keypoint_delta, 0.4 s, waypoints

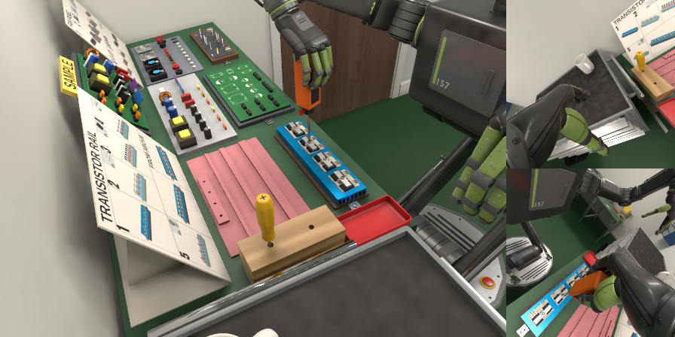R 84 408 722, -2 100 -1, 69 0 -72, 36, tips 18 21 124, 21 72 126, 4 72 126, -12 72 122, -28 67 109. L 243 307 293, 0 100 0, 87 0 49, 96, tips 15 12 123, 21 -106 124, 4 -106 125, -13 -107 122, -28 -104 102. Base. Camera 1431, -7 68 73, 100 10 0

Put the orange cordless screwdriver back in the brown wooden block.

R501464479509501489490501509t503541483i499476493m501487496r500494499l500499500 L500500500500500500500500500 B500501500
